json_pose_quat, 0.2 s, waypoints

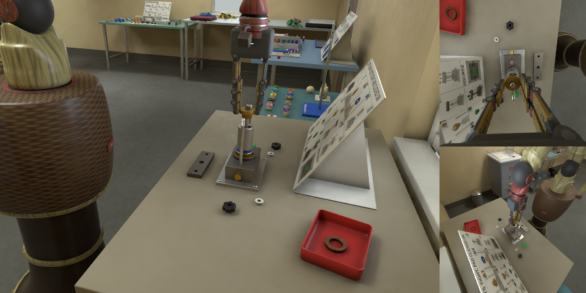R 593 -138 993, 0 0 -100, -96 28 0, 37. Base. Camera 495 -913 1263, 4 89 -44, 100 -3 3
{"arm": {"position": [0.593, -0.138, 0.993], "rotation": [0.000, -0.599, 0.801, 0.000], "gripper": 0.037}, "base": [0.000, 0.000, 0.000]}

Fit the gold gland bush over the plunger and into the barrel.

{"arm": {"position": [0.593, -0.138, 0.987], "rotation": [0.001, -0.599, 0.801, 0.001], "gripper": 0.027}}
